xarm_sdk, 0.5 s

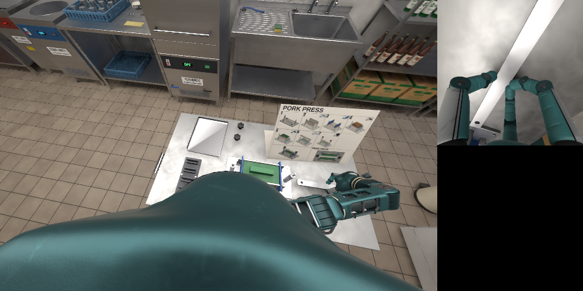R 335 -495 22, 0 0 -100, -100 -2 0, 16, tips 0 -35 153, 7 4 145, -6 3 149. Base. Camera 95 11 741, 47 8 -88, 17 -99 0
arm.set_servo_cartesian([335.0, -494.7, 21.5, 179.8, 0.0, -89.1])
arm.set_gripper_position(93)
arm.move_thumb(0.0, -34.8, 152.6)
arm.move_index(6.6, 3.8, 145.2)
arm.move_middle(-5.9, 3.4, 148.7)
base.move(0.0, 0.0, 0.0)

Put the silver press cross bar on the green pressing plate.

arm.set_servo_cartesian([335.1, -494.9, 16.4, 179.9, 0.0, -89.1])
arm.set_gripper_position(7)
arm.move_thumb(0.0, -0.2, 137.3)
arm.move_index(-9.4, -6.2, 132.2)
arm.move_middle(19.4, -11.2, 125.0)
base.move(0.2, 0.0, 0.0)
